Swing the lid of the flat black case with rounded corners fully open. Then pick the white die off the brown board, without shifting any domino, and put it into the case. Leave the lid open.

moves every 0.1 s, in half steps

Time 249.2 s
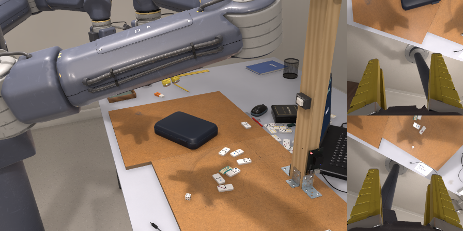C528 R482588465500600500566500424110e530538394 L435607542500600500566500425110e361549586

L500500500500500500460
L515510498498498500460
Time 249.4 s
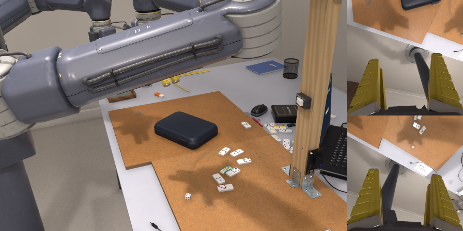C528 R482588465500600500566500424110e530538394 L435607542500600500566500425110e361549586

L538526495499496498460
L557542493496490493500
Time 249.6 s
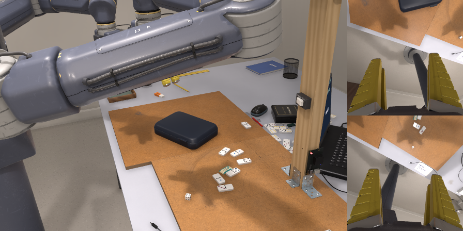C528 R482588465500600500566500424110e530538394 L441611542501600499568498426097e364551586

L568548490491482485460
L570552491486476480464
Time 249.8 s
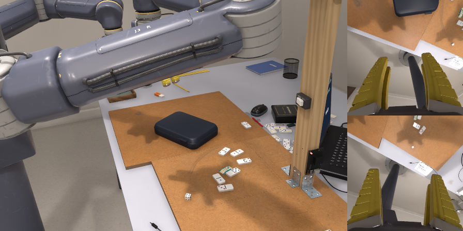C528 R482588465500600500566500424110e530538394 L448617541507600495573491432072e368556586

L570552491486474480500
L568552492486474480500
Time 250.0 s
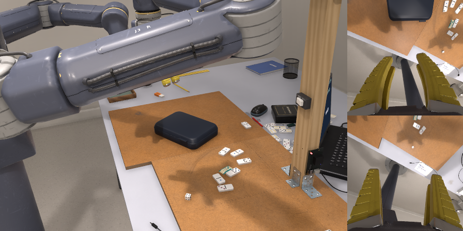C528 R482588465500600500566500424110e530538394 L456622540514599491579483440056e371563585

L566552491487474478500
L564556491487474478500
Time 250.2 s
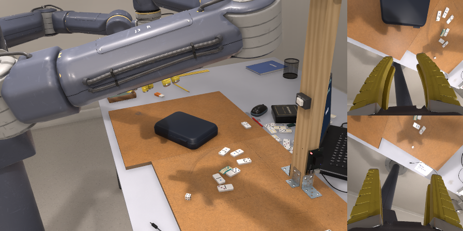C528 R482588465500600500566500424110e530538394 L463628539523597488582474449056e372570585

L564556491487474478500
L562558492487474478500
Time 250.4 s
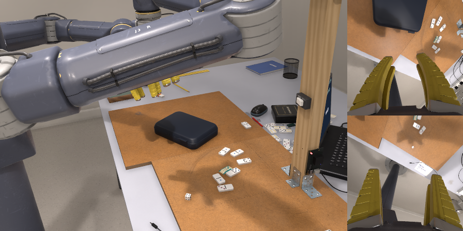C528 R482588465500600500566500424110e530538394 L470635538531594485585466459056e374578584

L560560492487474478500
L558560492485474478500
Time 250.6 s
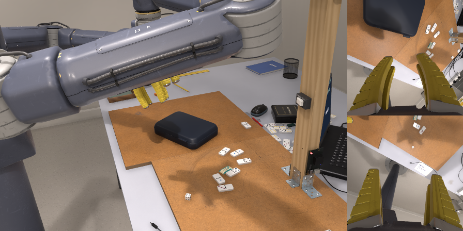C528 R482588465500600500566500424110e530538394 L477641537539591484585458469056e375586582

L555562493485474478500
L553566494487474478500
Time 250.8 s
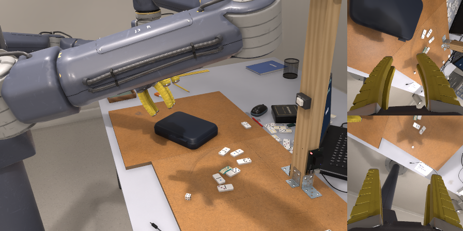C528 R482588465500600500566500424110e530538394 L483648536547586483584450480056e375594579

L551568494487474478500
L547570493488476481500
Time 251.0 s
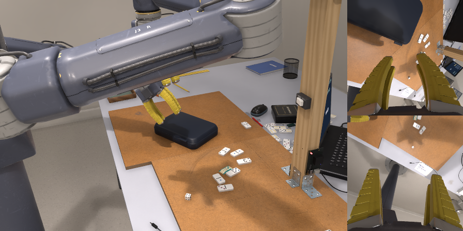C528 R482588465500600500566500424110e530538394 L488656535555582483582444491056e375603576

L543578494490478483500
L536576495493482486500
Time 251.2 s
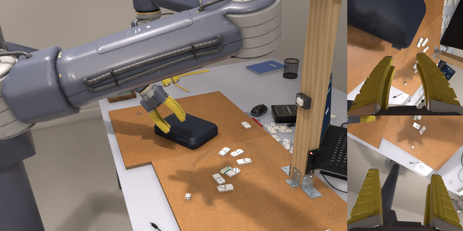C528 R482588465500600500566500424110e530538394 L493665534560579485579439499056e376611572

L526566496496490491500
L515542498
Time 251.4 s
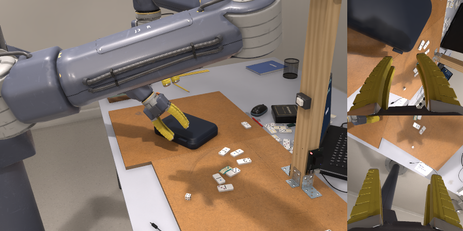C528 R482588465500600500566500424110e530538394 L495671534562577485578437502056e377617569

L506518499
hold
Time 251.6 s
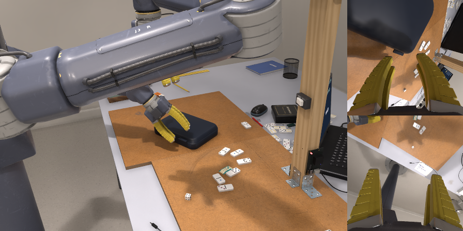C528 R482588465500600500566500424110e530538394 L496672534563577485578437502056e377619568

hold
L500502500
L508510500
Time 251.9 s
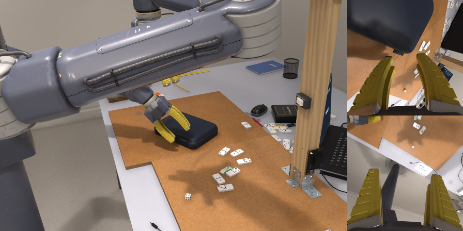C528 R482588465500600500566500424110e530538394 L496672534563577486578437502056e377619568

L517522498
L521526499
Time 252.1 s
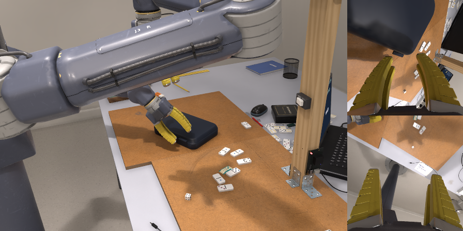C528 R482588465500600500566500424110e530538394 L498675534563577485578437502056e378620566

L520524501
L520518503
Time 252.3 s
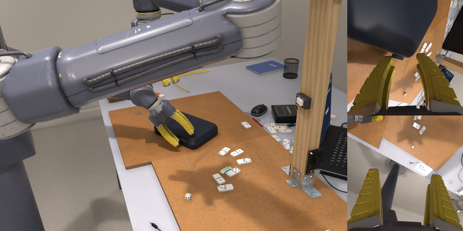C528 R482588465500600500565500424110e530538394 L500677534563577485578437502056e381621565

L516512504
L510496502
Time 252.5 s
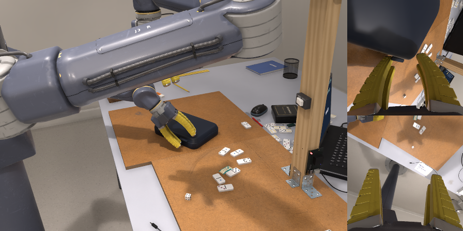C528 R482588465500600500566500424110e530538394 L502679534562577485578437502056e382622564

L504478501e501496502
L502462500502502499500
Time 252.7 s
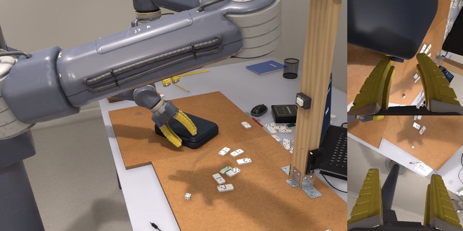C528 R482588465500600500566500424110e530538394 L502677534563577486578437502057e382621564

L503450503504504499500
L508438508504506499500
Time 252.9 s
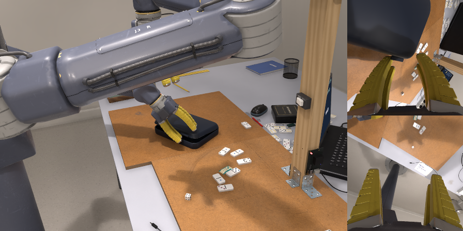C528 R482588465500600500566500424110e530538394 L503671534563576486577436500057e383618566

L512428511506506499500
L519424517508500500500
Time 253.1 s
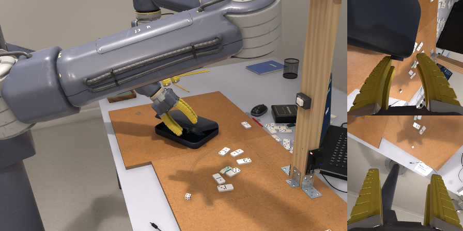C528 R482588465500600500566500424110e530538394 L504664536563577486577436497057e384614568

L527426525508494500500
L534430531509492498500
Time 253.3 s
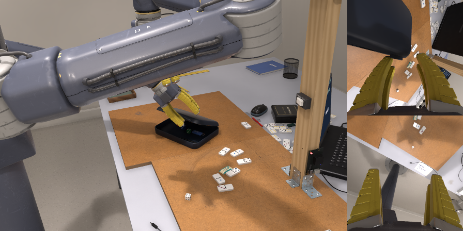C528 R482588465500600500566500424110e530538394 L507655538563577490577436496057e387609570

L538434536509492498500
L543440542506490499500
